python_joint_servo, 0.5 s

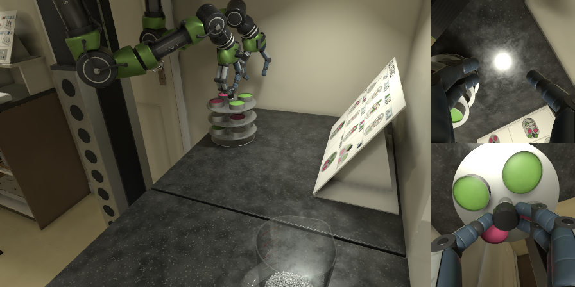R joints -42 2 108 21 -76 149, 390 108 1047, 0 1 -100, -28 -96 -1, 25, tips 0 -19 144, 12 23 146, -12 23 146. L joints 6 -14 125 -24 -78 -143, 410 300 1045, 0 0 -100, 71 70 0, 60, tips 0 39 145, 12 -38 146, -12 -38 147. Torso joints 816. Base. Camera 771 -762 1353, -41 78 -48, 90 43 -7
right.servo_j([-0.732, 0.039, 1.893, 0.358, -1.318, 2.607])
right.gripper.move(0.025)
right.move_thumb(0.000, -0.019, 0.144)
right.move_index(0.012, 0.023, 0.146)
right.move_middle(-0.012, 0.023, 0.146)
left.servo_j([0.101, -0.246, 2.174, -0.425, -1.365, -2.497])
left.gripper.move(0.060)
left.move_thumb(0.000, 0.039, 0.145)
left.move_index(0.012, -0.038, 0.146)
left.move_middle(-0.012, -0.038, 0.147)
torso.move(0.816)
base.move(0.000, 0.000, 0.000)

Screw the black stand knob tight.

right.servo_j([-0.783, 0.015, 1.914, 0.145, -1.241, 2.934])
right.gripper.move(0.010)
right.move_thumb(0.000, -0.008, 0.140)
right.move_index(0.012, 0.016, 0.144)
right.move_middle(-0.012, 0.016, 0.145)
left.servo_j([0.101, -0.247, 2.175, -0.425, -1.366, -2.497])
left.gripper.move(0.061)
left.move_middle(-0.012, -0.039, 0.147)
